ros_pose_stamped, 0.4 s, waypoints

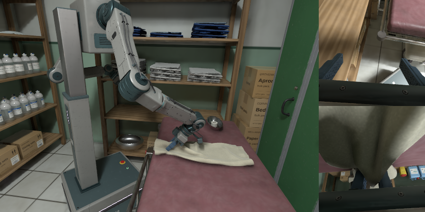R 197 -517 700, -44 44 -78, -71 -71 0, 18. L 312 145 872, 57 -45 -68, -62 -78 0, 110. Camera -334 -1102 1199, 58 74 -33, 79 -61 2
right_pose: {position: {x: 0.1970, y: -0.5166, z: 0.6997}, orientation: {x: -0.872, y: 0.361, z: 0.305, w: 0.126}}
right_gripper: {position: 0.0182}
left_pose: {position: {x: 0.3124, y: 0.1448, z: 0.8720}, orientation: {x: 0.866, y: -0.304, z: 0.375, w: 0.131}}
left_gripper: {position: 0.1100}

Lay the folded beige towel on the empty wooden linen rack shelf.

right_pose: {position: {x: 0.1964, y: -0.5165, z: 0.6976}, orientation: {x: -0.875, y: 0.360, z: 0.300, w: 0.125}}
right_gripper: {position: 0.0081}
left_pose: {position: {x: 0.3133, y: 0.1442, z: 0.8715}, orientation: {x: 0.866, y: -0.304, z: 0.375, w: 0.131}}
